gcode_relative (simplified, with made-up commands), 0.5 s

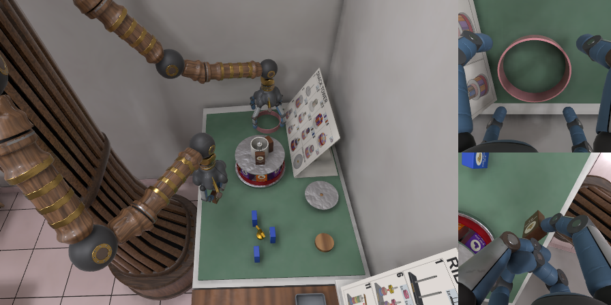R 446 -99 167, 0 0 -100, -91 41 0, 0, tips 0 19 150, 27 -1 180, 0 -23 111, -27 0 180. L 684 374 73, 0 0 -100, -70 -72 0, 162, tips 0 91 179, 91 0 179, 0 -91 179, -91 0 179. Base. Camera 602 -698 1195, -8 60 -79, 100 0 -9

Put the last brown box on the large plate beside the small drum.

T1 G91 G1 X49.3 Y78.0 Z57.4 A-0.1 B-0.1 C-1.6 S0.0
T2 G91 G1 X0.4 Y0.4 Z-0.5
